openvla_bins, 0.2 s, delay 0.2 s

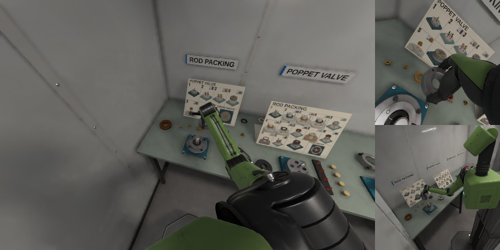R 112 -19 819, 3 66 75, 24 -73 64, 87, tips 18 2 124, 21 103 125, 3 105 125, -14 100 122. Base. Head -26 49. Camera 752, 0 -66 -75

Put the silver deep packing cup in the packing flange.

117 141 117 128 121 120 192 128 128 128 128 128 128 128 128 128 128 128 128 128 128 128 128 128
